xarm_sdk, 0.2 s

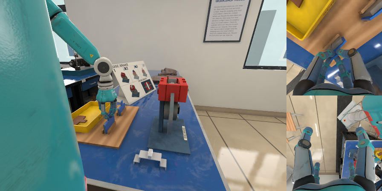R 366 -206 1383, 0 0 -100, 0 100 0, 126, tips 0 -73 123, 72 0 123, 0 72 123, -72 0 123. L 259 560 887, 0 0 -100, 70 71 0, 18, tips 0 16 122, 6 0 123, 0 -15 122, -6 0 123. Base. Head 57 21. Camera 127 78 1159, 51 78 -35, 84 -55 0
right.set_servo_cartesian([365.6, -206.0, 1383.2, -180.0, -0.1, -180.0])
right.set_gripper_position(850)
right.move_thumb(0.0, -72.6, 123.2)
right.move_index(72.4, 0.0, 123.3)
right.move_middle(0.0, 72.4, 123.3)
right.move_ring(-72.4, 0.0, 123.3)
left.set_servo_cartesian([259.2, 559.8, 886.7, -180.0, -0.1, 135.6])
left.set_gripper_position(120)
left.move_thumb(0.0, 15.8, 122.5)
left.move_index(6.3, 0.0, 122.8)
left.move_middle(0.0, -15.4, 122.3)
left.move_ring(-5.9, 0.0, 123.2)
base.move(0.0, 0.0, 0.0)
head.move(56.7, 20.6)

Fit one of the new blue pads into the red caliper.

right.set_servo_cartesian([365.4, -206.4, 1383.3, -180.0, -0.1, -180.0])
left.set_servo_cartesian([261.3, 557.6, 919.8, -180.0, -0.1, 135.6])
left.set_gripper_position(22)
left.move_thumb(0.0, -4.0, 110.5)
left.move_index(-20.7, 0.0, 100.8)
left.move_middle(0.0, 12.5, 104.3)
left.move_ring(23.6, 0.0, 99.2)
